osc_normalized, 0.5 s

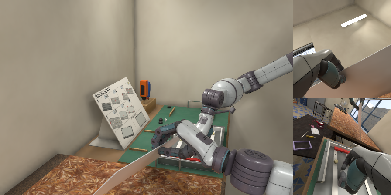R 546 74 22, 0 0 -100, 39 92 0, 0, tips 24 43 134, 27 71 136, 9 55 83. L 622 520 251, 84 -22 -50, -48 12 -87, 0, tips 21 -46 152, 30 -61 153, 6 -64 153. Base. Camera 444 1195 599, 30 -91 -28, -95 -31 -1

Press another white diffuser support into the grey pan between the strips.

[0.000, 0.000, 0.000, 0.000, 0.000, 0.000, 0.88, -0.001, -0.025, 0.000, -0.007, 0.033, 0.000, 0.000, -0.006, 0.035, 0.000, 0.000, 0.000, 0.000, 0.000, 0.000, 1.00, 0.004, -0.006, -0.006, 0.000, 0.000, 0.000, -0.003, 0.009, -0.009, 0.000, 0.000, 0.000]
